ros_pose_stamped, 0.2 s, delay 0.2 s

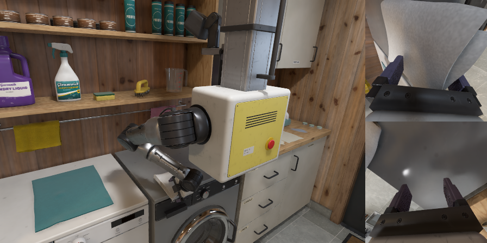R 418 -207 132, 12 17 -98, 82 -58 0, 71. L 274 66 5, 71 0 -71, -71 0 -71, 92. Base. Camera -469 577 653, 77 -55 -31, -57 -82 4
right_pose: {position: {x: 0.4178, y: -0.2066, z: 0.1324}, orientation: {x: -0.884, y: -0.457, z: -0.092, w: 0.048}}
right_gripper: {position: 0.0710}
left_pose: {position: {x: 0.2743, y: 0.0658, z: 0.0047}, orientation: {x: -0.652, y: 0.655, z: -0.271, w: 0.270}}
left_gripper: {position: 0.0917}
base: {forward: 0.0000, left: 0.0000, turn_left: 0.000}

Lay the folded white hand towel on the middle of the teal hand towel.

right_pose: {position: {x: 0.4176, y: -0.2070, z: 0.1321}, orientation: {x: -0.884, y: -0.456, z: -0.092, w: 0.048}}
left_pose: {position: {x: 0.2742, y: 0.0654, z: 0.0168}, orientation: {x: -0.652, y: 0.655, z: -0.270, w: 0.270}}
left_gripper: {position: 0.0817}
base: {forward: 0.0000, left: -0.0001, turn_left: 0.000}
